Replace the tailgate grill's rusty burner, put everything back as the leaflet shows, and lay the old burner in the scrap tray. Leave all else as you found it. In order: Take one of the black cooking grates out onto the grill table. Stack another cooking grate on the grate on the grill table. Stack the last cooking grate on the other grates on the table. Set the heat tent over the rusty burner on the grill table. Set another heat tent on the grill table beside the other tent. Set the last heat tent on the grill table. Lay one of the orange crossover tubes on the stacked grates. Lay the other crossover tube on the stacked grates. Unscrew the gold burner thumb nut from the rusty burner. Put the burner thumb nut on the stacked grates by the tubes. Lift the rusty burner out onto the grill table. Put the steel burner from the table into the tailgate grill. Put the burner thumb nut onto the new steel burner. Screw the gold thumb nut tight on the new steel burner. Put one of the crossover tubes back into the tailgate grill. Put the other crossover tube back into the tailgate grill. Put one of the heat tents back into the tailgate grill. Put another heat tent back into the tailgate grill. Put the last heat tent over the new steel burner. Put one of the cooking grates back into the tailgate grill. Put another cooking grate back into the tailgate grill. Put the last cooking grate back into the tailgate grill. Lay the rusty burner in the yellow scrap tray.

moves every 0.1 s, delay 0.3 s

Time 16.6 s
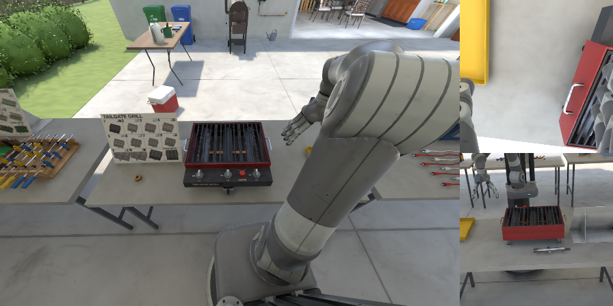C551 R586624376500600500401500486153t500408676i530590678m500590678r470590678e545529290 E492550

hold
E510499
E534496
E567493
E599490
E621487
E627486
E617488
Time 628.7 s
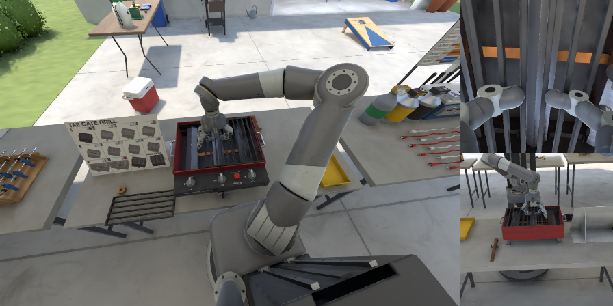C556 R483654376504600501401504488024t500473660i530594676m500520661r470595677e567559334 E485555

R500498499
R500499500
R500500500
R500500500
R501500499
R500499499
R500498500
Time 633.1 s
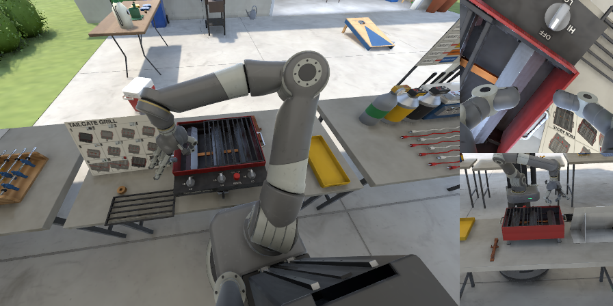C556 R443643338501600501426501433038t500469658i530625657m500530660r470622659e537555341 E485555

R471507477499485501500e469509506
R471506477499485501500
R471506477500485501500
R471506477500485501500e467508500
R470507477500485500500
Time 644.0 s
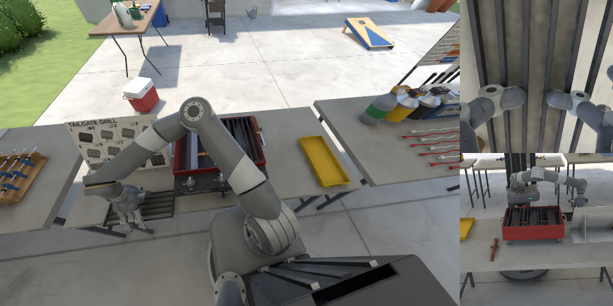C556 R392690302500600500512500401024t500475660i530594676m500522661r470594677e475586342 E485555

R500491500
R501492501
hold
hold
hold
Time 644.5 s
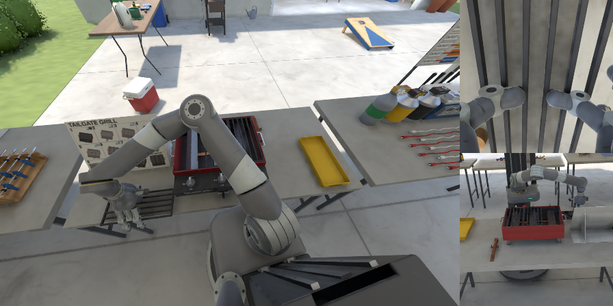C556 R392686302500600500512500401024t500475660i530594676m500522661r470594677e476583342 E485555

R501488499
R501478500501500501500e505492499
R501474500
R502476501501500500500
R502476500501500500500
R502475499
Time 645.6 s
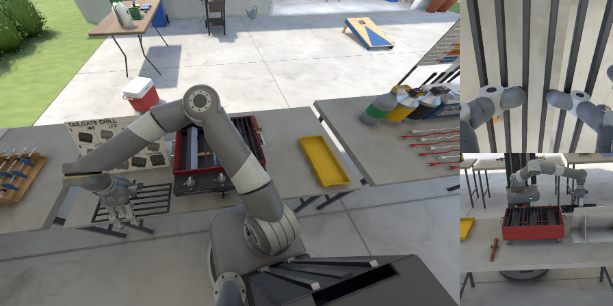C556 R393669303499600503512503401024t500475660i530594676m500522661r470594677e481573339 E485555

R504473502500502500500
R505474502500503500500
R507474502500503500500
R513480505500506500500
R519486508500511500500
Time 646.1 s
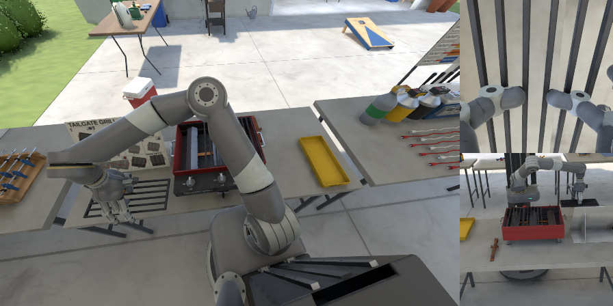C556 R395656303499600503508503400024t500475660i530594676m500522661r470594677e486566337 E485555

R522489510500512500500t500523483m500468478
R522489509500512500500e522493505
R522489509500512500500
R522490509500513500500
R522489509500513499500
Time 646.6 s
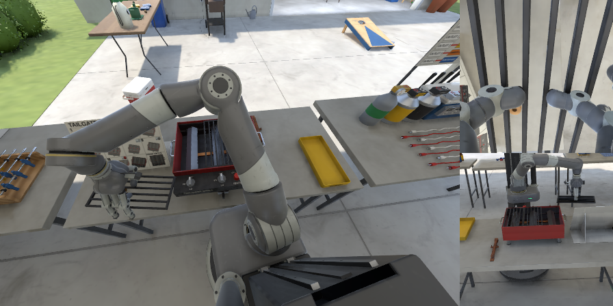C556 R404648307499600503492503400024t500475660i530594676m500522661r470594677e497560339 E485555

R521489510500512499500
R520492514500512500500
R520494517500513500500
R520496517500513499500e521498504
R520497516500513499500
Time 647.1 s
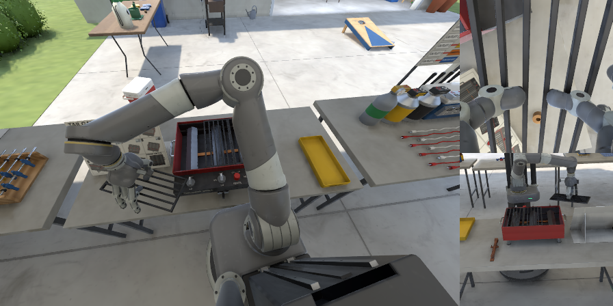C556 R416644313500600503468503405024t500475659i530594676m500522661r470594677e510556339 E485555

R520498516500513500500
R520497516500513500500
R519495517500512500500
R518495518500513499500
R519496518500513499500
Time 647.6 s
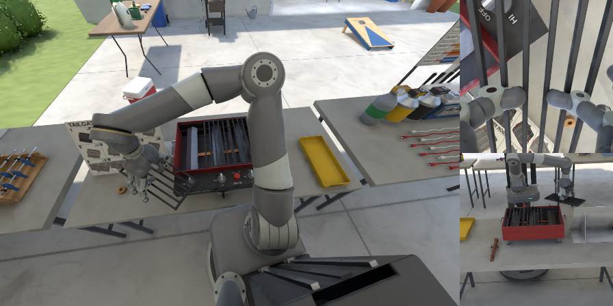C556 R427644322501600503444503417024t500475659i530594676m500522661r470594677e522555341 E485555

R520498518500513500500
R520498517500513500500e520500500
R520497517500513499500
R520496517500513499500
R519496517500513500500
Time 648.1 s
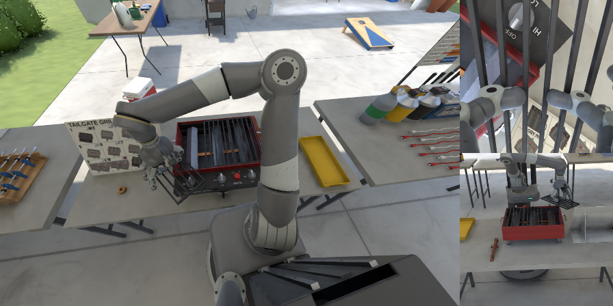C556 R438644332502600502425503433024t500475659i530594676m500522661r470594677e533553340 E485555

R513497523500512500500
R507499530500512500500
R503499534500512500500
R504499533500513500500e501506505
R503499532500513500500
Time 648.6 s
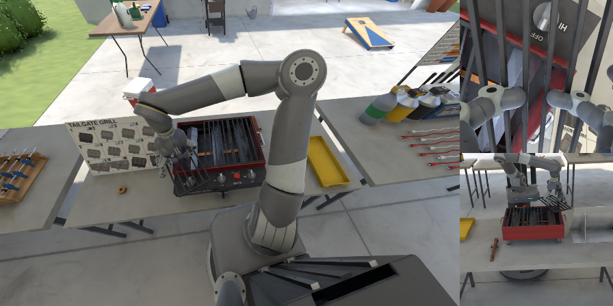C556 R446644344502600501411503454024t500475659i530594676m500522661r470594677e541553339 E485555

R503498533501512500500
R502498533501512500500
R502500531500512500500
R501502523500508501500
R500504514501504501500e502508506
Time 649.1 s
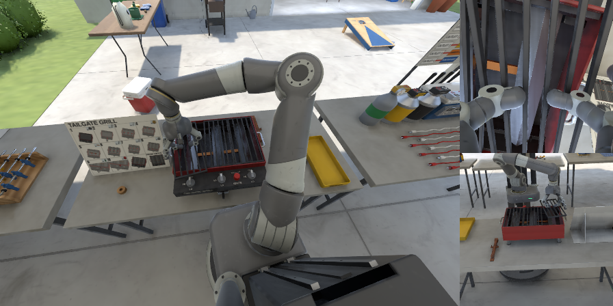C556 R449645362503600501403503477024t500475659i530594676m500522661r470594677e541556341 E485555

R500506505501501501500
R500507501
R500503500
hold
hold
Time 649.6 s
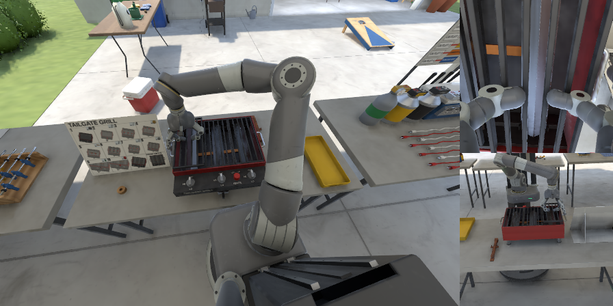C556 R449649372501600500401501488024t500475659i530594676m500522661r470594677e540560344 E485555

R501499500500501501500
R501502501500501502500
R501502501
R501501500
R500501499
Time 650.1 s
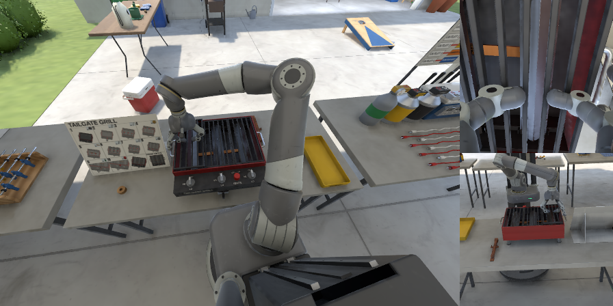C556 R449652372500600500401500488024t500475659i530594676m500522661r470594677e541561345 E485555

R500501499
hold
hold
hold
R500498500
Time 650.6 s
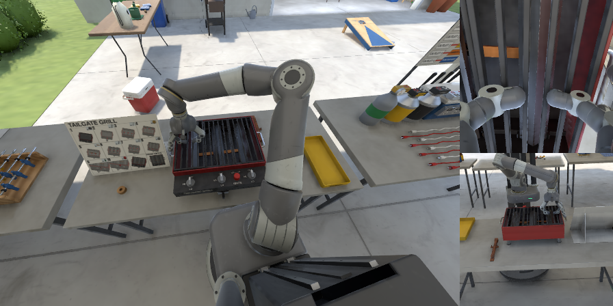C556 R449654372500600500401500488024t500475659i530594676m500522661r470594677e541562346 E485555

R500499500
R500499500
R500499500
R500499499
R501499499
hold
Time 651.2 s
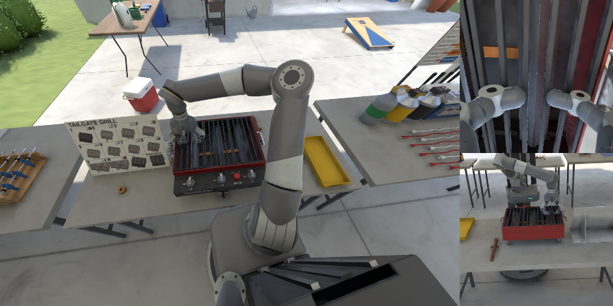C556 R449655372500600500401500488024t500475659i530594676m500522661r470594677e541562346 E485555

hold
hold
R500499500t500512493m500482491
Rt500500501m500499500
Rt500498500m500501500
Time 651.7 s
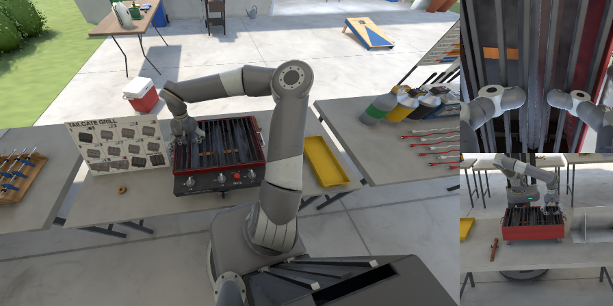C556 R449656372500600500401500488024t500475659i530594676m500523661r470594677e541562346 E485555

Rt500497500m500503500
hold
Rt500499499i500511495m500501499r500511494
Rt500495499i500516491m500505499r500517491
Rt500496499i500521488m500504499r500517490
